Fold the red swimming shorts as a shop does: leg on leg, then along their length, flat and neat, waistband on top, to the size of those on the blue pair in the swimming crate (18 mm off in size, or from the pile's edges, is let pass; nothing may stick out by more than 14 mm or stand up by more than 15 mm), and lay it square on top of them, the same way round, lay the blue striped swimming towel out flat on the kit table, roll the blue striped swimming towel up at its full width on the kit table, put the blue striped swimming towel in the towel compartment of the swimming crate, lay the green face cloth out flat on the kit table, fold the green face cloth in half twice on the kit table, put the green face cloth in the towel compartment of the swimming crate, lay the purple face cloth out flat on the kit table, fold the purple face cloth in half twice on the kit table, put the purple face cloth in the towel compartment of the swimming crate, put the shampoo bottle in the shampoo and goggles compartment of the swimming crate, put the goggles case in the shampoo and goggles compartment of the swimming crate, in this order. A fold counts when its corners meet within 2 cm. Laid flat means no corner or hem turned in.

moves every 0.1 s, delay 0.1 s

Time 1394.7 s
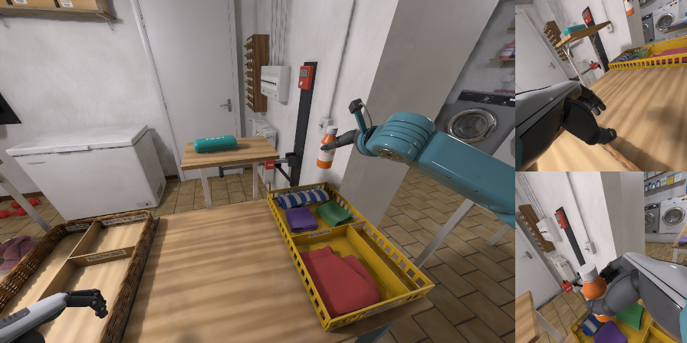C531 R557548370446556563576500565039t515520624i521574625m504574625e621547283 L412609281539592508472519406041t515481625i521425625m504425625e368540193 E486532

R532523494
R533525495
R533527496
R532528496
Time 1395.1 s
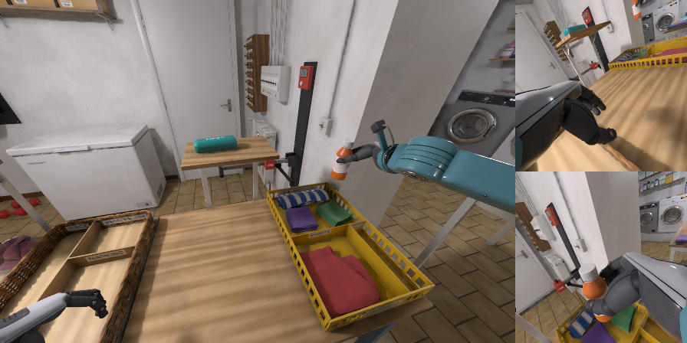C531 R568557368446556563576500565039t515520624i521574625m504574625e627542272 L412609281539592508472519406041t515481625i521425625m504425625e368540193 E486532

R531529496
R530530496
R530531496
R528531497
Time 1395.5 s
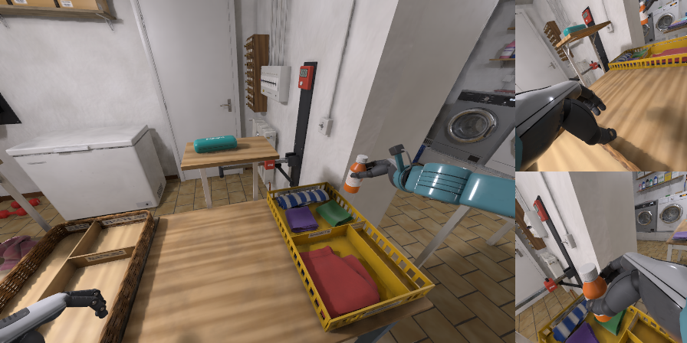C531 R583571367446556563576500565039t515520624i521574625m504574625e631533260 L412609281539592508472519406041t515481625i521425625m504425625e368540193 E486532

R526530497
R523530497
R522530497
R520532497
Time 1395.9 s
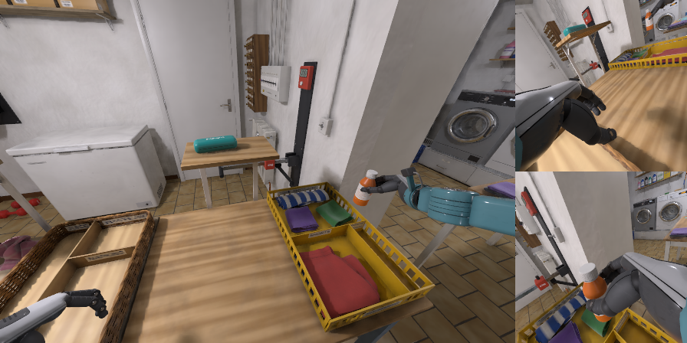C531 R593583366446556563576500566039t515520624i521574625m504574625e631533259 L412609281539592508472519406041t515481625i521425625m504425625e368540193 E486532

R518532497
R514526498e501511501
R510519498e501513499
R507515499500501500500e501513498 Le499497501
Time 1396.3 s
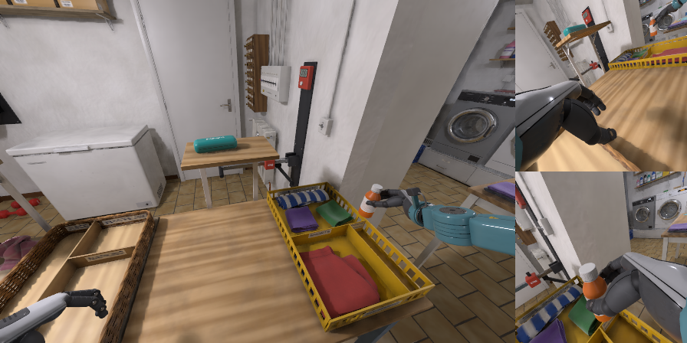C531 R601596364446556563575500566039t515520624i521574625m504574625e631537259 L412609281539592507472519406041t515481625i521425625m504425625e368540193 E486532

R507515498e501514497 Le499496502
R507513499
R506516499
R505513500
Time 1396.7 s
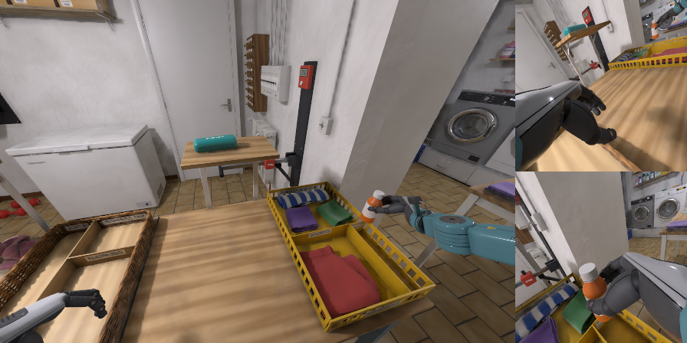C531 R604601364446556563576500565039t515520624i521574625m504574625e631541258 L412609281539592507472519406041t515481625i521425625m504425625e367538193 E486532

R503508499
hold
hold
hold
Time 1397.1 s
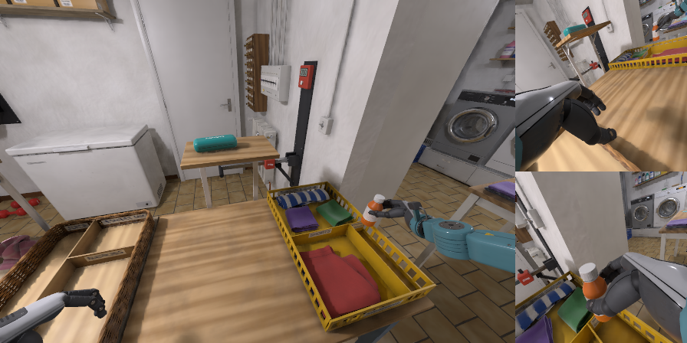C531 R605605363446556563576500565039t515520624i521574625m504574625e631544257 L412608281539592508472519406041t515481625i521425625m504425625e367538193 E486532

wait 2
E492506
E468525
E438548
E415566
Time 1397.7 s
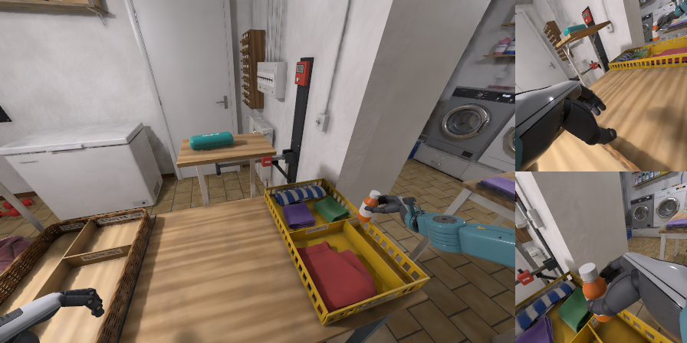C533 R600604368444556561573500568039t515520624i521574625m504574625e630544263 L410608277538592509476519405041t515481625i521425625m504425625e369538188 E483533

E412568
E432553
hold
hold
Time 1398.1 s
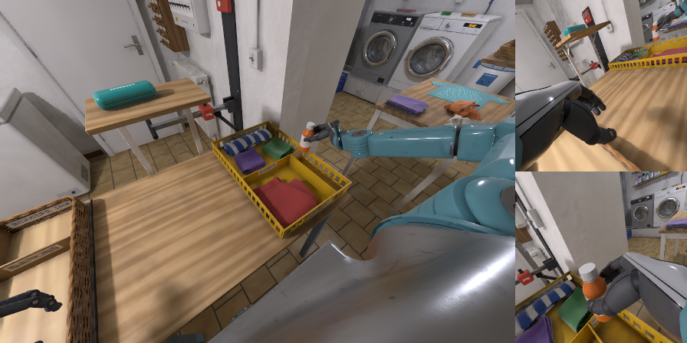C548 R545598398426556538546500589039t515520624i521574625m504574625e610538310 L398602248533592522510519402041t515481625i521425625m504425625e390532150 E463549

hold
hold
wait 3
R499500500
R499499500500499500500
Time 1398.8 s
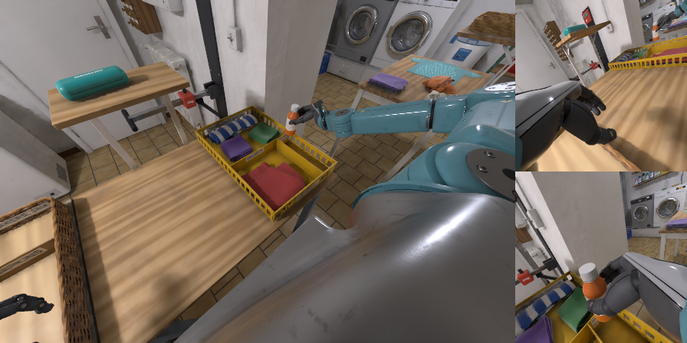C551 R535598401424556533540500592039t515520624i521574625m504574625e605537317 L397601243532592524516519403041t515481625i521425625m504425625e395531145 E460552

R498497501
R496495502500499500500
R493494502500498500500
R491493502500498500500
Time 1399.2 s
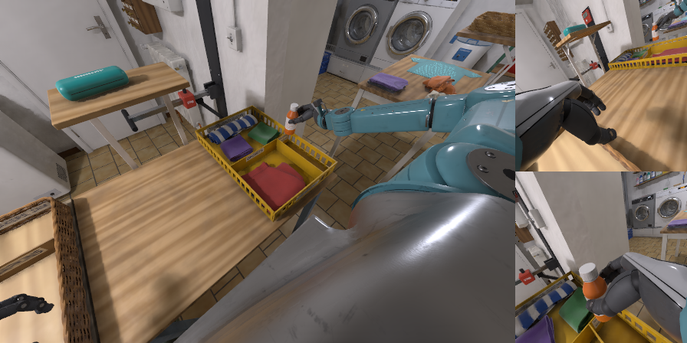C551 R534597402424556533539500592039t515520624i521574625m504574625e605537317 L397601243532592524516519403041t515481625i521425625m504425625e395531145 E460552

R489492503500498500500
R486491503500497500500
R483489503500496500500
R479489502500496500500
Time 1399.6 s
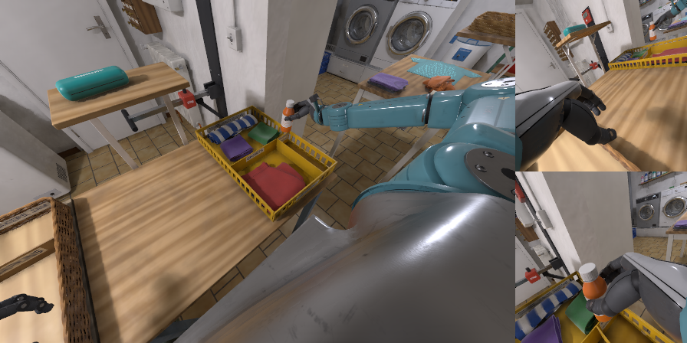C551 R528593403422556529535500594039t515520624i521574625m504574625e603536320 L397601243532592524516519403041t515481625i521425625m504425625e395531145 E460552

R476489501500496500500
R472489500500495500500
R469490499500494500500
R467491497501494500500
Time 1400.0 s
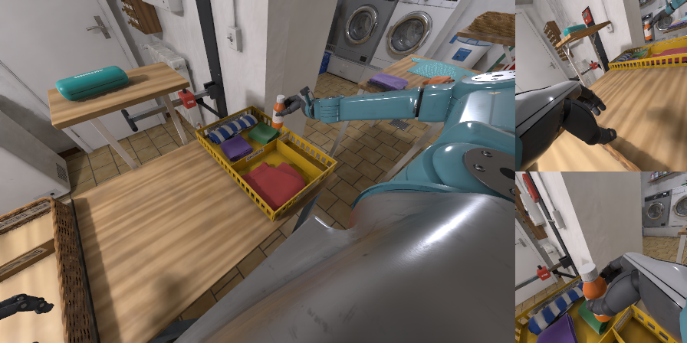C551 R519589403421556524530500595039t515520624i521574625m504574625e600536323 L397601243532592524516519403041t515481625i521425625m504425625e395531145 E460552

R467492495501495500500e487502511
R466494493500495500500
R467496491500496500500e486504510
R470496491500497501500e488509508
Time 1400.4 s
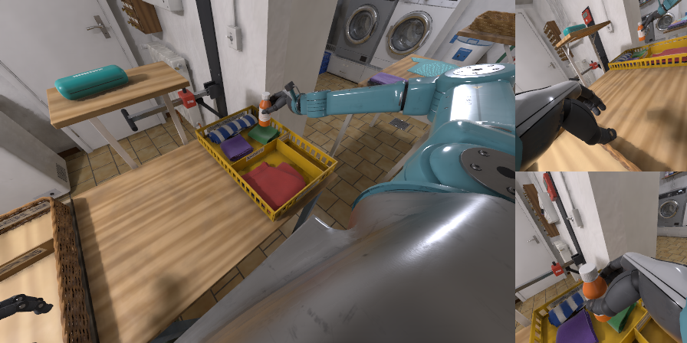C551 R503585400419556518521500598039t515520624i521574625m504574625e593536330 L397600242532592524516519403041t515481625i521425625m504425625e396530144 E460552

R475499490500497500500e492528502
R479499491500498500500e495531499
R483500492500500500500e495532498
R489502493500502501500e496531496
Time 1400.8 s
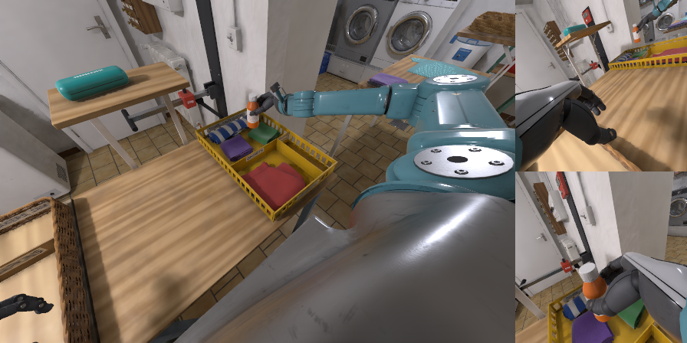C551 R494585397419556515518500598039t515520624i521574625m504574625e590542331 L397601243532592524516519403041t515481625i521425625m504425625e395531144 E460552

R498502497500504501500e499524494
R505501500501504501500e501520492
R511504501500505500500e504519490
R517505502500506500500e506516489
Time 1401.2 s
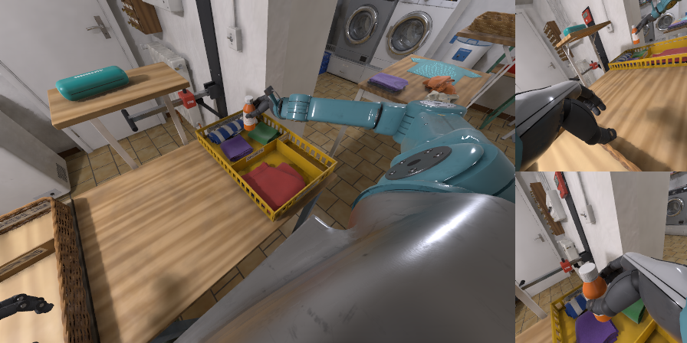C551 R492586395419556518522500598039t515520624i521574625m504574625e590553329 L397601243532592524516519403041t515481625i521425625m504425625e395531145 E460552

R520505503500507500500e508514487
R523504504500507500500e508513486
R525504504500507500500e509513485
R527505504500507500500e510512484
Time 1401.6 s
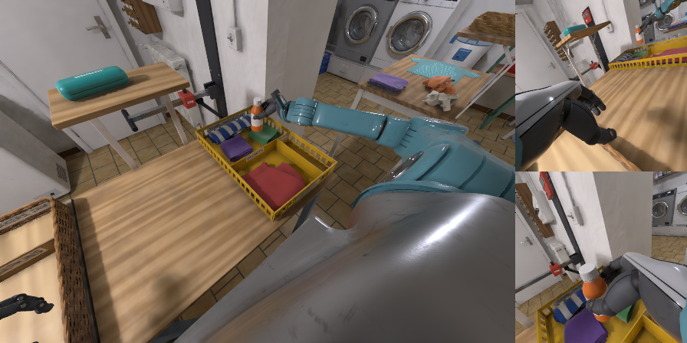C551 R500589397421556526531500595039t515520624i521574625m504574625e593560323 L397601243532592524516519403041t515481625i521425625m504425625e395531145 E460552

R528505504501507500500e510511483
R529504504501506500500e509511482
R529504503500506500500e509511482
R529504503500506500500t501521495i498487497m501493498e508509483
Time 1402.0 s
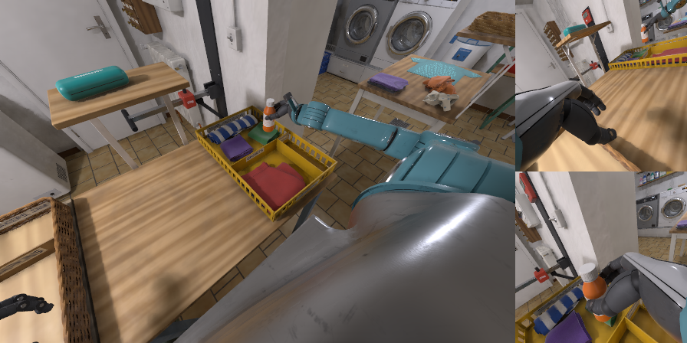C551 R513591399424556533540500592039t515520624i521574625m504574625e597564316 L397601243532592524516519403041t515481625i521425625m504425625e395531145 E460552

R528503502500506500500e507508484
R526502502500506500500
R524502501500505500500
R520501500500504500500
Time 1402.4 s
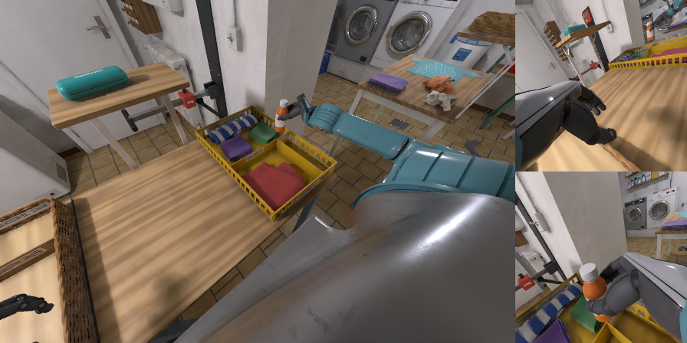C551 R525592400427556539548500588039t515520624i520574625m504574625e601567309 L397601243532592524516519403041t515481625i521425625m504425625e395531145 E460552

R516501500500503500500
R511500500500503500500
R507500500
hold
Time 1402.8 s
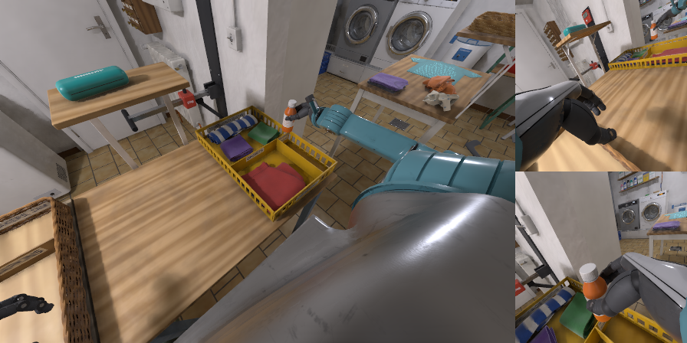C551 R532593400429556543552500585039t515520624i520574625m504574625e603568305 L397601243532592524516519403041t515481625i521425625m504425625e395531145 E460552

hold
hold
R500509500
R500518501
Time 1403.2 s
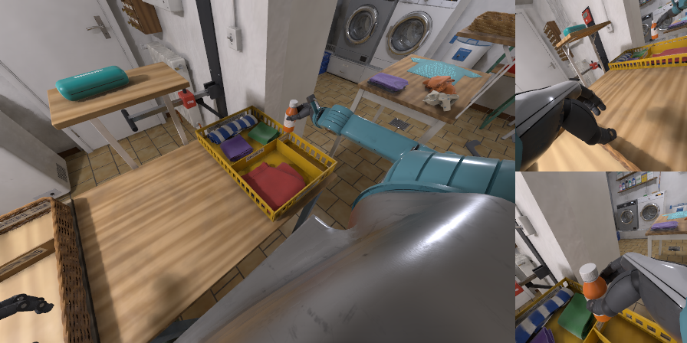C551 R533593400429556543552500585039t515520624i520574625m504574625e603568305 L397601243532592524516519403041t515481625i521425625m504425625e395531145 E460552

R500521501
R501521501
R501521500
R501522500
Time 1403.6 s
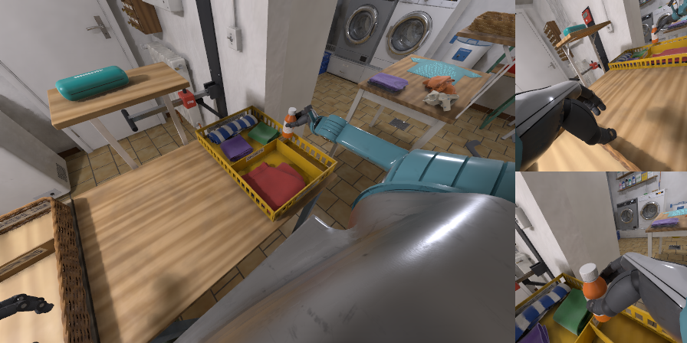C551 R533602401429556543552500585039t515520624i520574625m504574625e601573303 L397601243532592524516519403041t515481625i521425625m504425625e395531145 E460552

R500522500
R500523500
R500524500
R500524500e491512496
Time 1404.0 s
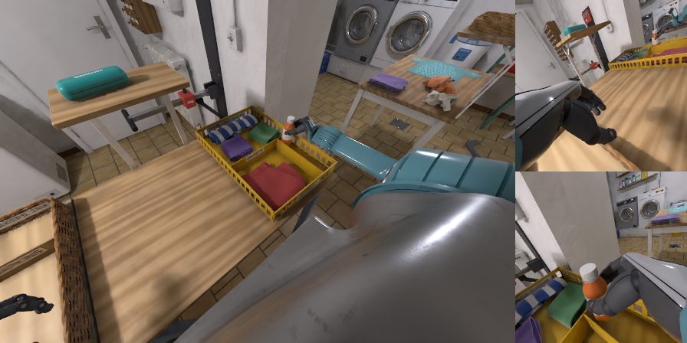C551 R533612401429556543552500585039t515520624i520574625m504574625e597579301 L397601243532592524516519403041t515481625i521425625m504425625e395531145 E460552

R500519500e493509497
R500515500e494507497
R500510500e496506498
R500507500e497504498
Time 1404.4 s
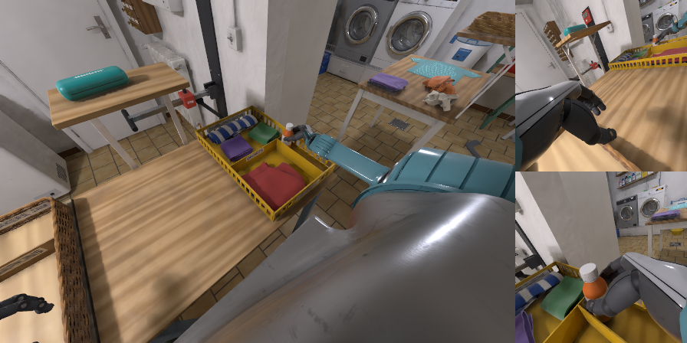C551 R533620401429556543552500585039t515520624i520574625m504574625e594583300 L397601243532592524516519403041t515481625i521425625m504425625e395531145 E460552

R500505499e498502499
R500503500e499501499
R501503500e499501499
R501502500e499501500
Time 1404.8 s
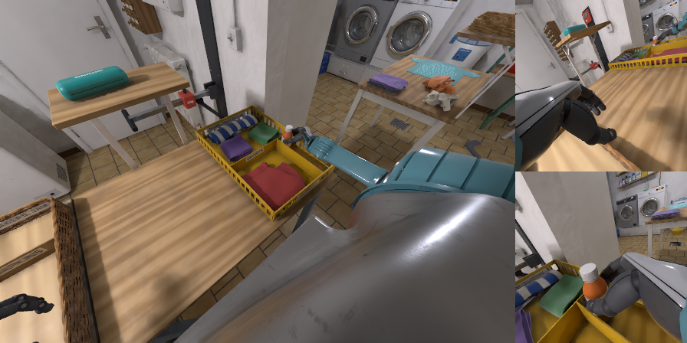C551 R533622401429556543552500585039t515520624i520574625m504574625e593584299 L397601243532592524516519403041t515481625i521425625m504425625e395531145 E460552

Re500501500
hold
hold
hold
R501502500t501511498i500493499m500497499
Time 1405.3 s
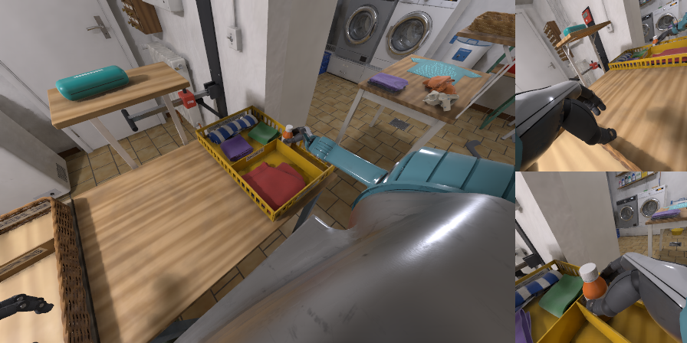C551 R533621401429556544552500585039t515520624i520574625m505574625e593585299 L397601243532592524516519403041t515481625i521425625m504425625e395531145 E460552

Rt500499500i500499500m500499500
Ri500501500m500501500
Rt500499500i500502500m500502500
Rt500499500i500503500m500503500
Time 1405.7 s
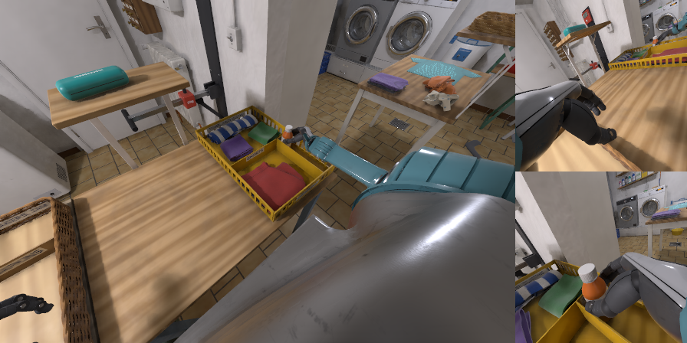C551 R533622401429556544552500585042t515517625i520576625m505574625e593585299 L397601243532592524516519403041t515481625i521425625m504425625e395531145 E460552

Rm500504500
Ri500501500m500505500
Rt499498500m499505500
Rt499494500i500502500m499508500
Rm498509500
Rt499493500i501502500m498510501
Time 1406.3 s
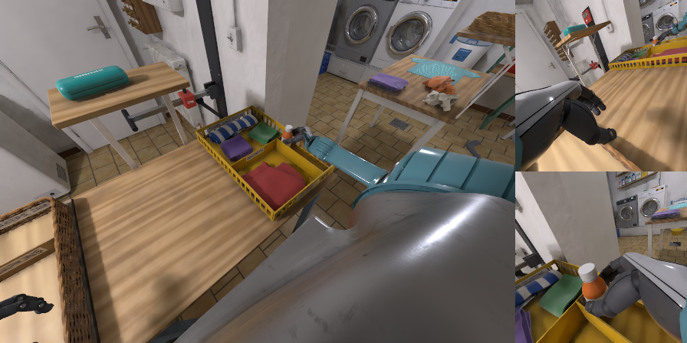C551 R533622401429556544552500585044t515517624i520578625m505575625e593585299 L397601243532592524516519403041t515481625i521425625m504425625e395531145 E460552

Rt500497500m498509501
Ri501501500m498508501
Rt501501500i500501500m498508500
Ri500501500m498508500
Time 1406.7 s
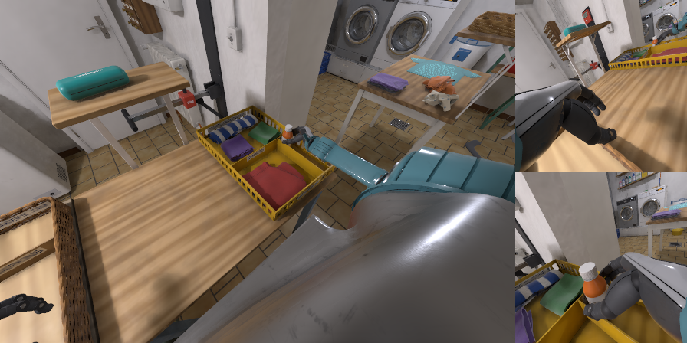C551 R533621401429556544552500585054t515511624i521580625m504581625e593585299 L397601243532592524516519403041t515481625i521425625m504425625e395531145 E460552

hold
hold
hold
R504500499m499505500
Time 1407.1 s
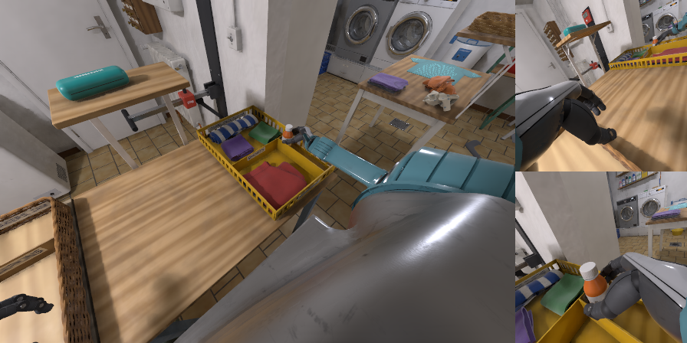C551 R533621401429556544552500585055t515512624i521581625m504583625e593585299 L397601243532592524516519403041t515481625i521425625m504425625e395531145 E460552

R506498498
R508496497m499504500
R509494496t500498500i500502500m499504500
R510490494
